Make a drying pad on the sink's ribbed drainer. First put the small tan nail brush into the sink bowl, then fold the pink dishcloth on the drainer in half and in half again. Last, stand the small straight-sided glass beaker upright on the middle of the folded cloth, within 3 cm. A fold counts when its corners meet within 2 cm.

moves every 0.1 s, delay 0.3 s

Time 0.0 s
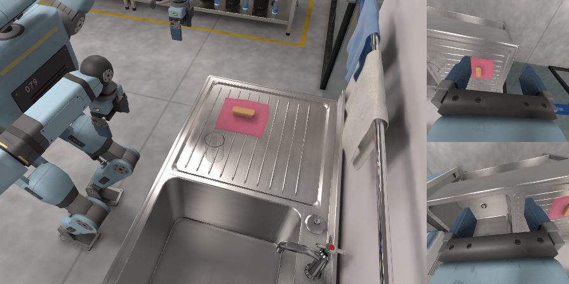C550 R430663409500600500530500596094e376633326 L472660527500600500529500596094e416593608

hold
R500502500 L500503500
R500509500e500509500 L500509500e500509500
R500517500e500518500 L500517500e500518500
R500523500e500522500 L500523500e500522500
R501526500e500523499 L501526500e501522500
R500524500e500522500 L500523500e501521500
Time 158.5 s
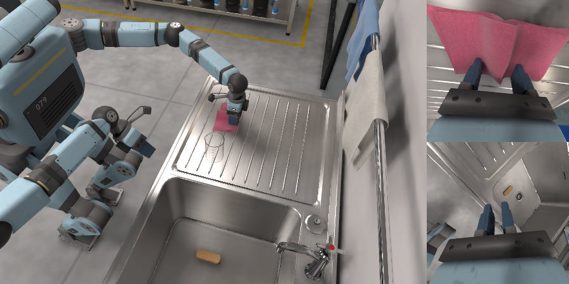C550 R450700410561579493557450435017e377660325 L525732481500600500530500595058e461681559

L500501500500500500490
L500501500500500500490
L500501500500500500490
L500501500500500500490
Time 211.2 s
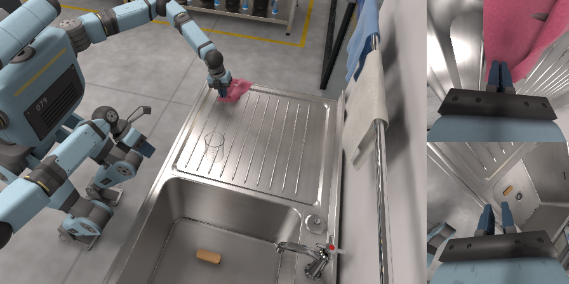C550 R450700410561579493557450435017e377661325 L514732518525597492593474475003e446669601

L509502498
L509503498500500500515
L509502498
L508502498500500499513e503498495
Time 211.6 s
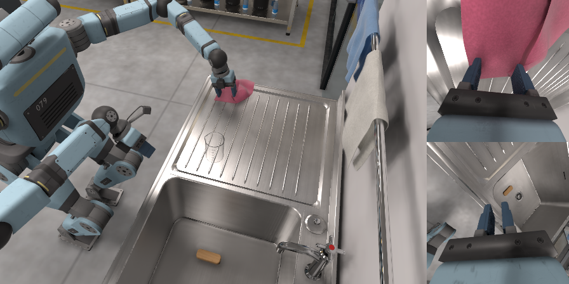C550 R450700410561579493557450435017e377661325 L518730516524597492593475475065e447669599

L508501498e502496496
L507503498499500499500
L505502499
hold
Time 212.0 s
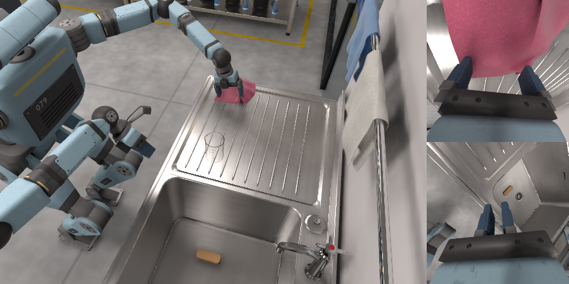C550 R450700410561579493557450435017e377660325 L522729516524597493593475474093e449668596

hold
hold
hold
hold
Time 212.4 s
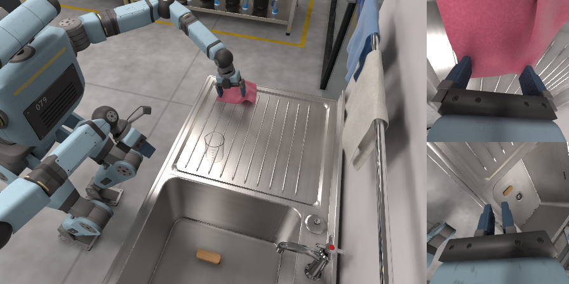C550 R450700410561579493557450435017e377660325 L524729515524597492593475475093e450668595

L502506500502500506500
L502510500504500513500
L502510499505500516500
L501508500505500515500
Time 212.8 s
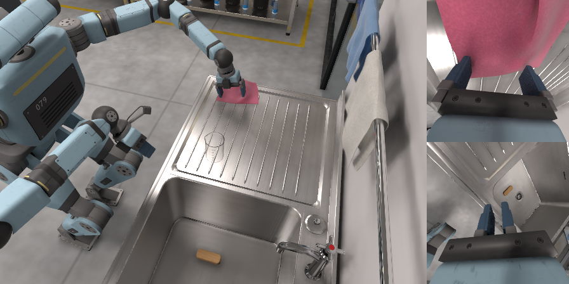C550 R450700410561579493557450435017e377660325 L524729515524597492593475475093e450668595

L500506500503500509500
L500503500
L498502500500503500500
L497502500500506500500
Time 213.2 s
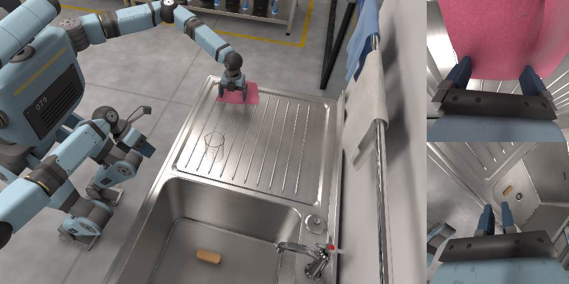C550 R450700410561579493557450435017e377660325 L524732515502600499596498474093e454669586

L496502500500507500500
L495502500500507500500
L495502500500508500500
L496502501500507500500
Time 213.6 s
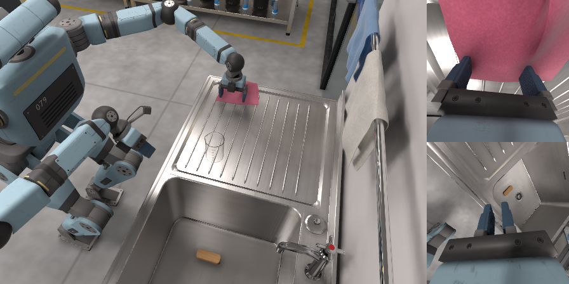C550 R450700410561579493557450435017e377660325 L524732515500600500595500469093e454670585

L497502501500504500500
hold
hold
hold
